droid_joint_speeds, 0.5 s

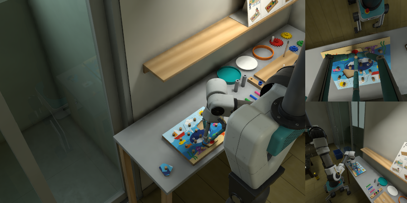R joints -2 36 -35 123 27 -97 -1, 341 -218 48, 0 0 -100, 68 73 0, 7, tips 0 -10 198, 8 4 199, -8 5 199. Torso joints 519. Base. Camera -224 515 1262, 54 -41 -73, -64 -77 -4

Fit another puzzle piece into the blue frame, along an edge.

[-0.02, 0.00, 0.02, -0.01, -0.01, 0.06, 0.01, 1.00, 0.000, 0.000, 0.000, 0.000, 0.000, 0.000, 0.000, 0.000, 0.000, 0.000, 0.000, 0.000, 0.000]
